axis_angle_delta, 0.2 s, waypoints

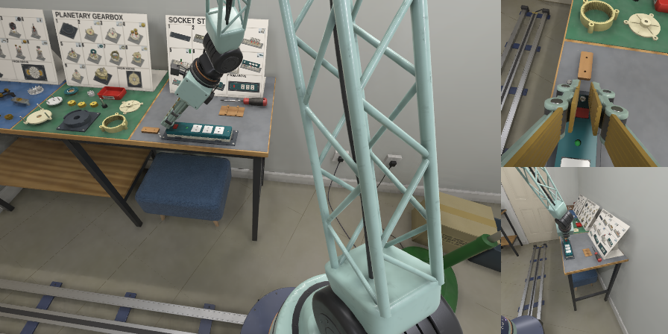R 771 254 61, 29 59 -75, 90 -44 0, 16. Base. Camera 53 186 591, 61 -20 -77, -32 -95 0

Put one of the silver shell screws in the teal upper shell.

position: 0.0 0.0 1.6; rotation: -0.02 -0.65 0.76 0.4
base: 0.0 0.0 0.0
